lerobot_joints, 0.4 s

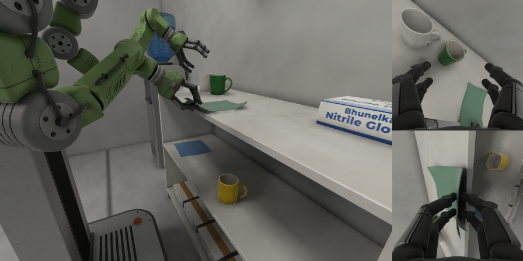R joints -51 -45 36 124 113 93 18, 395 -56 876, 80 0 -60, -60 -1 -80, 2, tips 18 -7 148, 18 11 148, -18 9 148, -18 -9 148. L joints 7 -29 62 109 158 116 -96, 520 178 1013, 74 -19 -64, 26 -80 54, 104, tips 18 60 147, 18 -59 147, -18 -60 147, -18 60 147. Torso joints 636. Camera 124 -648 1018, 39 85 -36, 91 -42 -2
{"right_j1.pos": -50.8, "right_j2.pos": -45.2, "right_j3.pos": 36.0, "right_j4.pos": 124.1, "right_j5.pos": 113.1, "right_j6.pos": 93.3, "right_j7.pos": 17.6, "right_grip.pos": 1, "right_thumb_x.pos": 18.4, "right_thumb_y.pos": -6.9, "right_thumb_z.pos": 147.6, "right_index_x.pos": 18.4, "right_index_y.pos": 10.8, "right_index_z.pos": 147.8, "right_middle_x.pos": -18.4, "right_middle_y.pos": 8.7, "right_middle_z.pos": 147.6, "right_ring_x.pos": -18.4, "right_ring_y.pos": -9.1, "right_ring_z.pos": 148.1, "left_j1.pos": 6.6, "left_j2.pos": -29.2, "left_j3.pos": 62.4, "left_j4.pos": 109.3, "left_j5.pos": 157.8, "left_j6.pos": 115.6, "left_j7.pos": -96.2, "left_grip.pos": 82, "left_thumb_x.pos": 18.3, "left_thumb_y.pos": 60.0, "left_thumb_z.pos": 146.9, "left_index_x.pos": 18.4, "left_index_y.pos": -59.5, "left_index_z.pos": 146.9, "left_middle_x.pos": -18.4, "left_middle_y.pos": -59.9, "left_middle_z.pos": 146.6, "left_ring_x.pos": -18.4, "left_ring_y.pos": 59.9, "left_ring_z.pos": 146.5, "t1.pos": 635.9}

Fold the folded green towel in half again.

{"right_j1.pos": -38.7, "right_j2.pos": -40.6, "right_j3.pos": 56.0, "right_j4.pos": 114.6, "right_j5.pos": 115.6, "right_j6.pos": 120.7, "right_j7.pos": -12.8, "right_grip.pos": 0, "right_thumb_x.pos": 18.4, "right_thumb_y.pos": 3.8, "right_thumb_z.pos": 143.5, "right_index_x.pos": 18.4, "right_index_y.pos": -1.7, "right_index_z.pos": 142.5, "right_middle_x.pos": -18.4, "right_middle_y.pos": -5.3, "right_middle_z.pos": 142.0, "right_ring_x.pos": -18.4, "right_ring_y.pos": 6.3, "right_ring_z.pos": 141.7, "left_j1.pos": 6.6, "left_j2.pos": -29.2, "left_j3.pos": 62.4, "left_j4.pos": 109.2, "left_j5.pos": 157.7, "left_j6.pos": 115.6, "left_j7.pos": -96.2, "left_grip.pos": 83, "left_thumb_x.pos": 18.3, "left_thumb_y.pos": 60.2, "left_thumb_z.pos": 146.9, "left_index_x.pos": 18.4, "left_index_y.pos": -60.3, "left_index_z.pos": 146.7, "left_middle_x.pos": -18.4, "left_middle_y.pos": -60.3, "left_middle_z.pos": 146.4, "left_ring_x.pos": -18.4, "left_ring_y.pos": 60.5, "left_ring_z.pos": 146.3, "t1.pos": 635.9}
